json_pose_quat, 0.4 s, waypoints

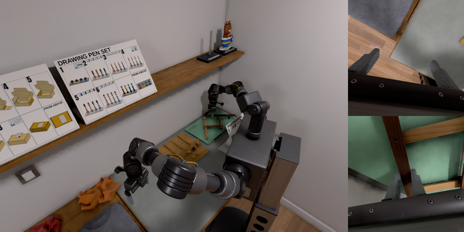R 481 -661 70, 0 0 -100, -48 87 0, 22. L 447 448 360, 0 0 -100, 0 -100 0, 110. Base. Camera 7 826 1201, 42 -69 -59, -87 -49 -4
{"right": {"position": [0.481, -0.661, 0.070], "rotation": [0.003, 0.250, -0.968, 0.001], "gripper": 0.022}, "left": {"position": [0.447, 0.448, 0.360], "rotation": [0.000, 1.000, 0.000, 0.000], "gripper": 0.110}, "base": [0.000, 0.000, 0.000]}

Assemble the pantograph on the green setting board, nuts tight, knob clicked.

{"right": {"position": [0.482, -0.661, 0.064], "gripper": 0.000}}
